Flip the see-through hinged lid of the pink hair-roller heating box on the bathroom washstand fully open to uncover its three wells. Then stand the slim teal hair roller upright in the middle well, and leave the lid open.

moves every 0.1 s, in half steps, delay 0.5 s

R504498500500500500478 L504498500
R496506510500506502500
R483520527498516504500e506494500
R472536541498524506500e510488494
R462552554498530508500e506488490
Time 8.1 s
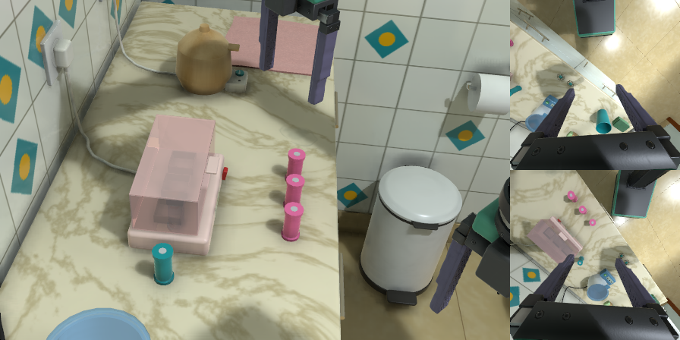C541 R521605410500600500564500423080e577545456 L562621330500600500564500423080e631570301

R460566558498532508500e499490484
R462574556498532508500e491490478
R466578549498534508500e485492473
R470582545498534510500e477496469
R474588537498534510500e469502465
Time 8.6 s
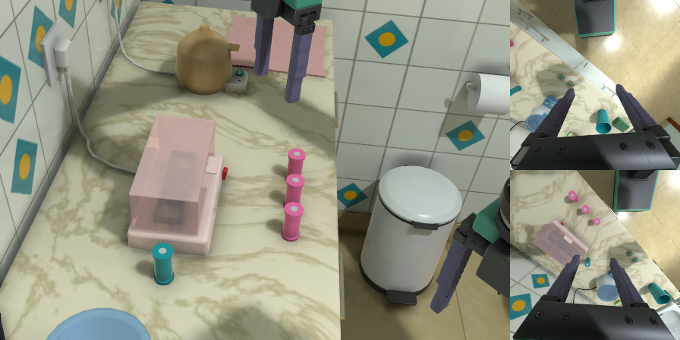C541 R514613418497600499551501414058e579543455 L563621330500600500564500423080e631570301

R477590531498534510500e460510464
R481586525498534510500
R487576519496532510500
R493558514498530508500
R498542508498524506500
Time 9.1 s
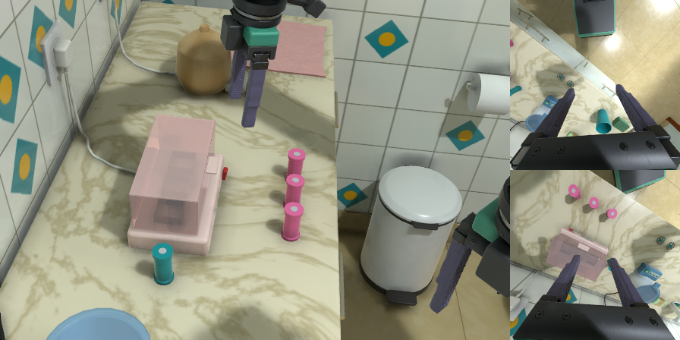C541 R505635431490600499522501402058e574542448 L563620330500600500564500423080e631570301

R500524504498516506500
R502510500
hold
R504498500
hold
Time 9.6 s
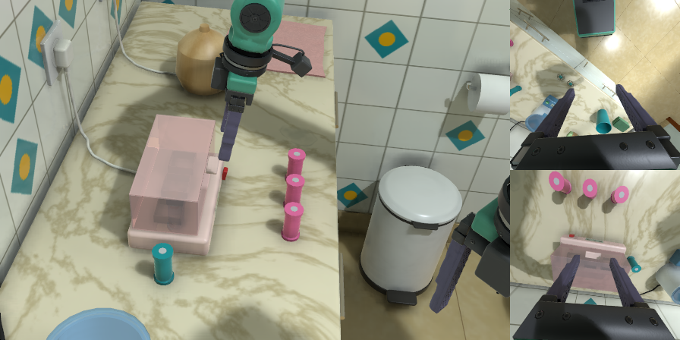C541 R501653436484599501494500400058e566545440 L562621330500600500564500423080e631570301

R498508500
R490522500500502500500
R486534503
R490538502502502500500
R494532502
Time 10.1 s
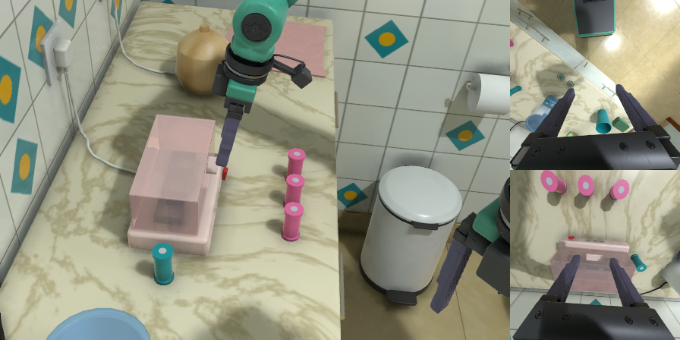C541 R501655436482598501491500400058e565546440 L563620330500600500564500423080e631570301

R498522502
R500512500
hold
hold
hold
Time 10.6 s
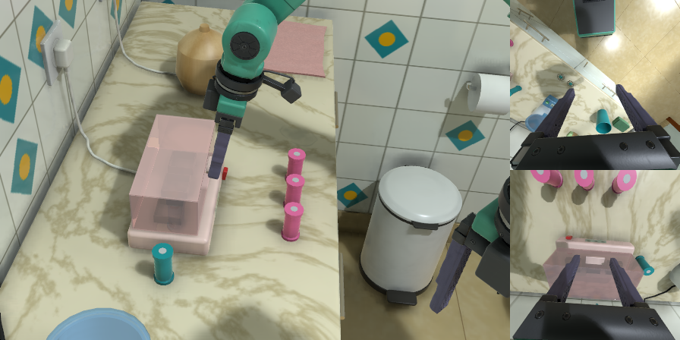C541 R497664437483599502490501401058e560552439 L562621330500600500564500423080e631570301

hold
hold
R504496500
R506494500
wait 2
R502498500500500500480
hold
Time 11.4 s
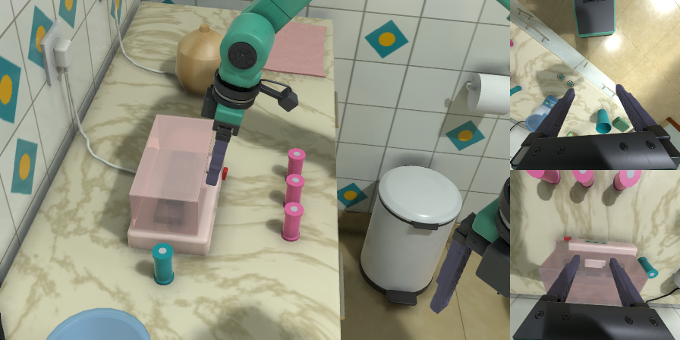C541 R497665437483598502490500401058e559553439 L562621330500600500564500423080e631570301

hold
hold
hold
R500490500500500502500
R494480500500498506500
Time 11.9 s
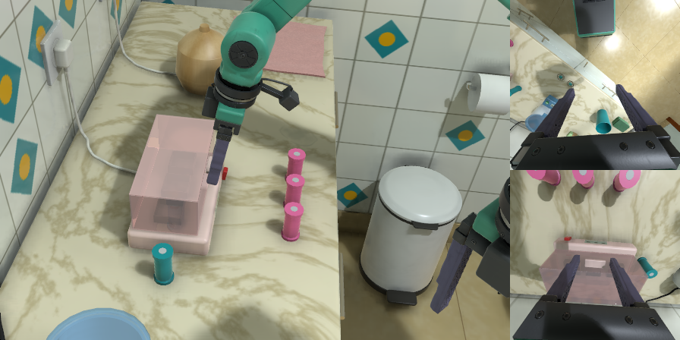C541 R497665437483599502490500401040e559553439 L562621330500600500564500423080e631570301

R482466503500498510500
R470454503501500514500
R456446506501500518500
R446446506501500522500
R436450507503500524500
R430458507503500524500
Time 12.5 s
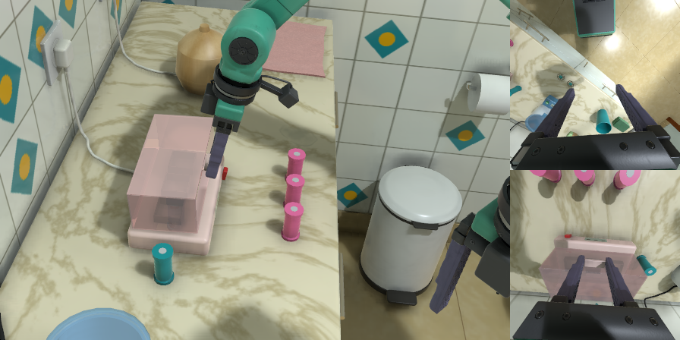C541 R495662437480598502491500400040e561551440 L562621330500600500564500423080e631570301

R426468507503500522500
R424476507501500522500
R422488507501500524500e476534493
R422498507503502524500
R430508507503502522500
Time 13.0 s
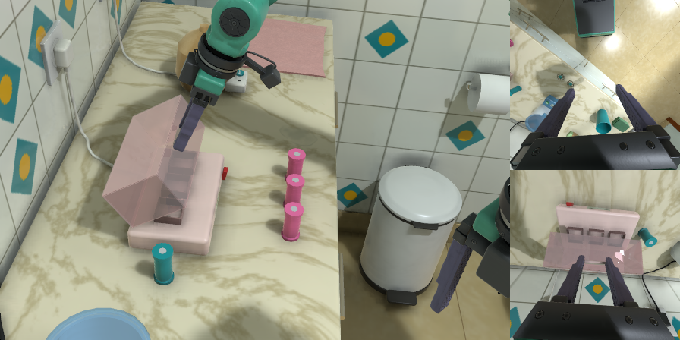C541 R480649438462592504491500400040e562550440 L563620330500600500564500423080e631570301

R438514507503500520500
R452518506501500518500
R464516504501500514500e484540495
R478514503500500510500
R488510503502500506500
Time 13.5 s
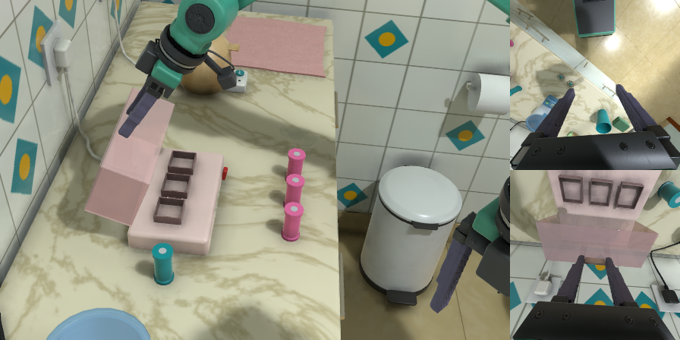C541 R459647440445584505491500400040e555560438 L563620330500600500564500423080e631570301

R496506502
R502502502500500502500
hold
hold
R504500502500500500516
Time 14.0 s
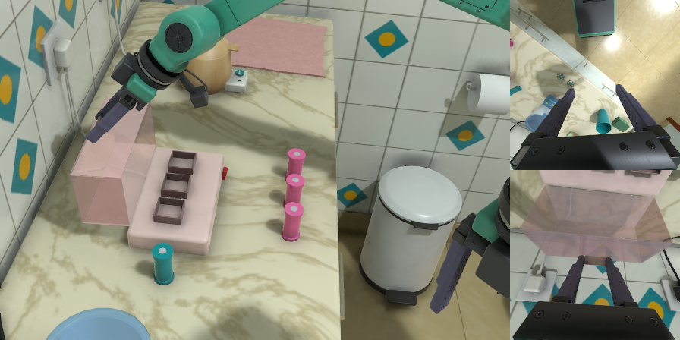C541 R449651441437577506491500400040e552569438 L563620330500600500564500423080e631570301

hold
hold
hold
R504494500
R504474498
R509454488500498498500
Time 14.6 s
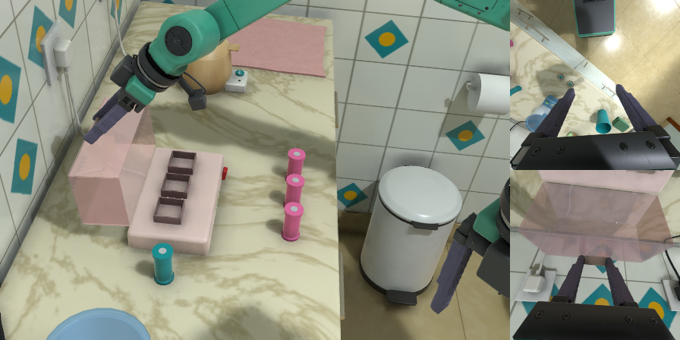C541 R448651441436576506491500400040e552569439 L563621330500600500564500423080e631570301

R532460459502488494500
R553480430502478490500
R562496413504474490500
R564508407502474490500
R564518407501474488500
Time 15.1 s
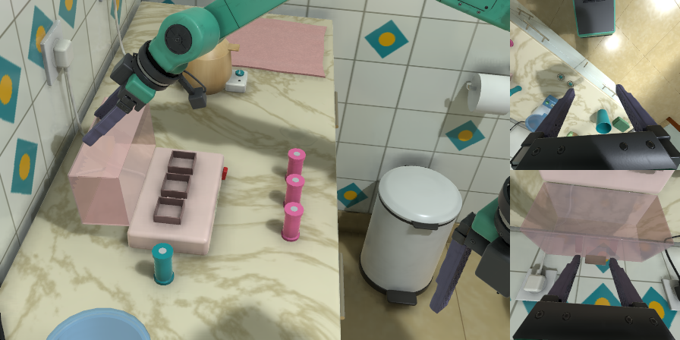C541 R448649441436577506491500400056e553566438 L562621330501600500564500423080e631570301

R564526409501472488500
R564538413501472488500
R559550419501472488500
R547558436501474488500
R536560454501474488500
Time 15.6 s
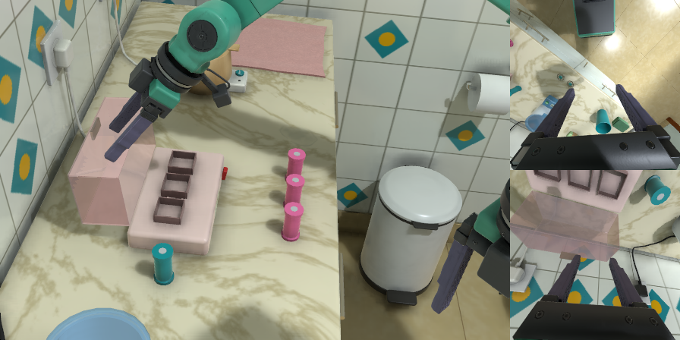C541 R462646421442581495511502401056e557555435 L563620330500600500564500423080e631571301

R525548473502478490500
R515532485500484494500
R510514494
R506502498500496498500
hold
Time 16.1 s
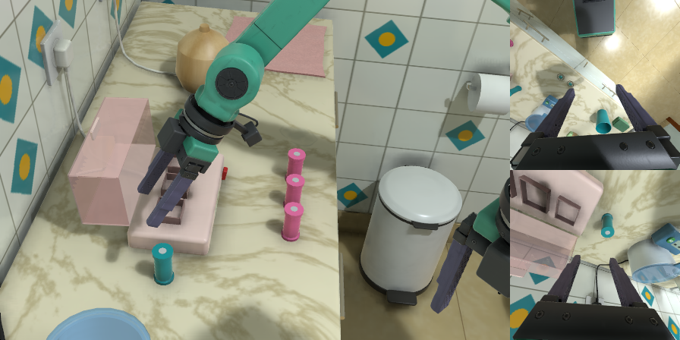C541 R476659401454587484535502406056e554559432 L563620330500600500564500423080e631570301

R502498500500500500500
R502502500
R502522500
R502542500498500502500
R502552502
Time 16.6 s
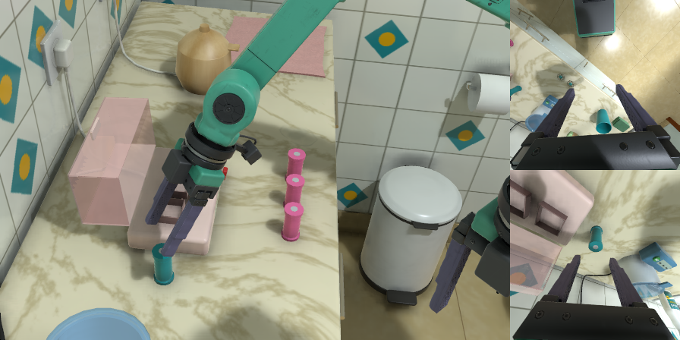C541 R478665398460589480545500411056e553562433 L563620330500600500564500423080e631570301

R502548502
R502538500
R504526500
R504510500
hold
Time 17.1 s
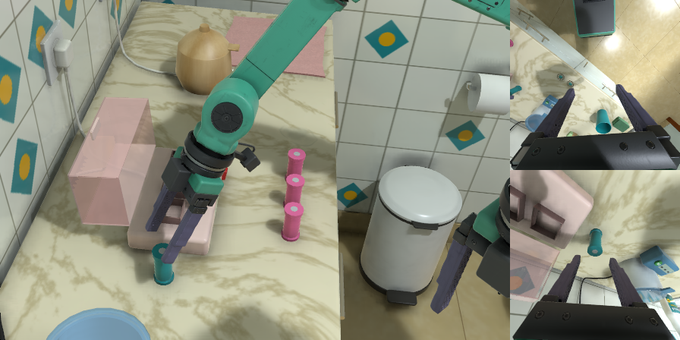C541 R478672398460589480545500411056e551569434 L563620330500600500564500423080e631570301

hold
R504498500
R504498500500500500471
hold
hold
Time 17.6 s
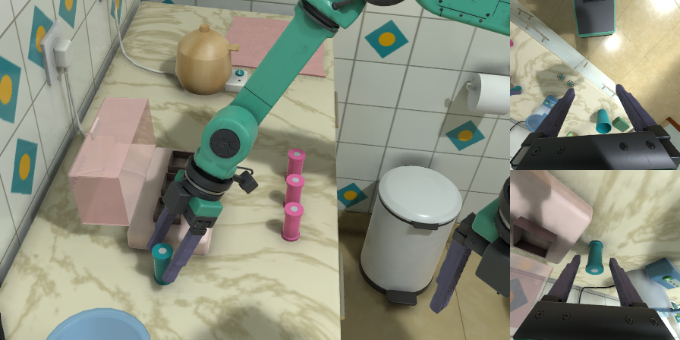C541 R478680398459589479545500410056e549574434 L563620330500600500564500423080e631570301

hold
R502490500
R502468500
R502442502500500500495
R504418508
R507412524
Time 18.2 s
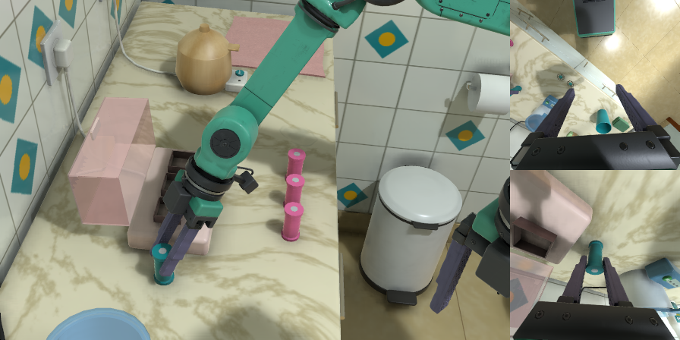C541 R478680398459589479545500411030e549574434 L562621330500600500564500423080e631570301

R506426558
R506450590e529480561
R507476608500500500500
R507494612
R506502604
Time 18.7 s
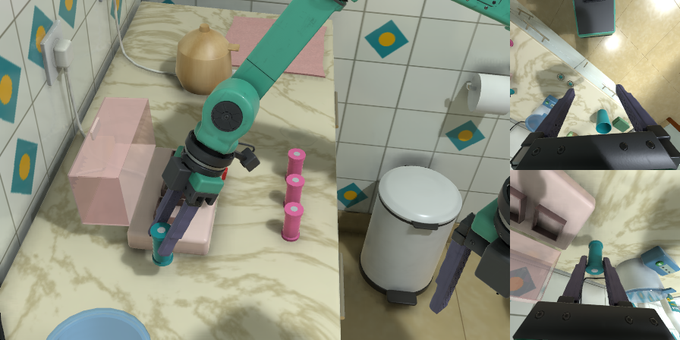C541 R478665400459589479545500411030e553562436 L562621330501600500564500423080e631570301

R508502590
R509506568
R506512548
R505518526
R502518510
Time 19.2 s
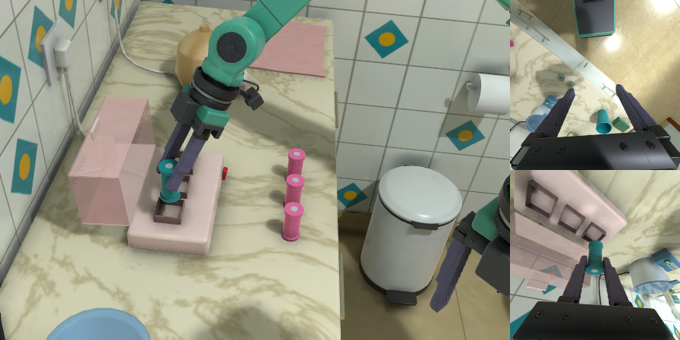C541 R479659427459589479545499411030e562561453 L562620330500600500564500423080e631570301

R502512502
hold
hold
hold
hold
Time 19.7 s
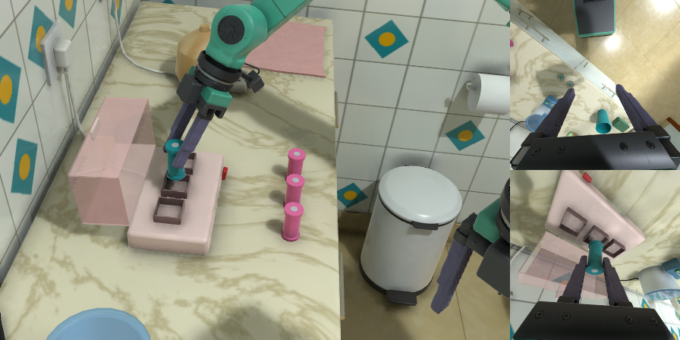C541 R480663438459589479545500411030e564566459 L563620330500600500564500423080e631570301

R504504500
R504514498
R504520498
R504522500
R504520500
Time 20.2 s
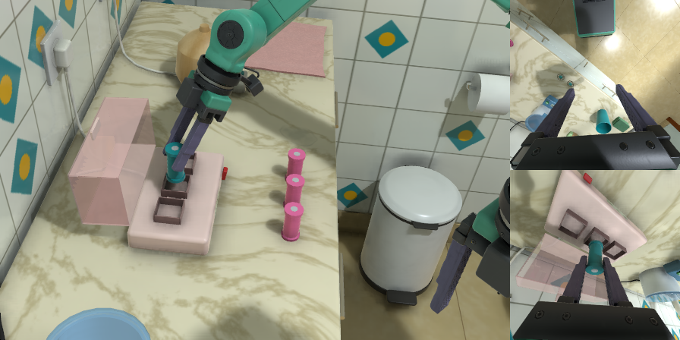C541 R480663438459589479545500410030e563566459 L563620330500600500564500423080e631570301

R504514500
R504506500
hold
hold
hold
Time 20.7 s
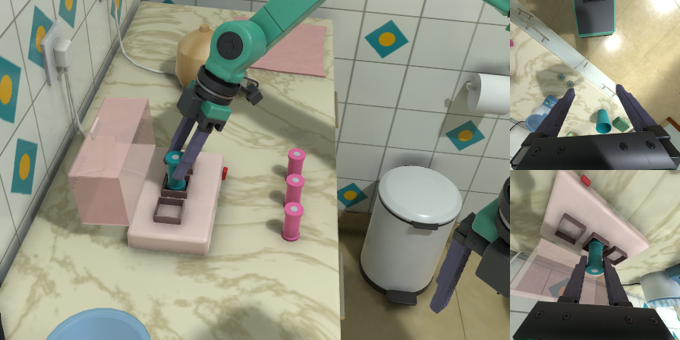C541 R480669438459589479545500411030e562571459 L562621330500600500564500423080e631570301

R504496500500500500522
hold
hold
hold
R504486500
R504468500
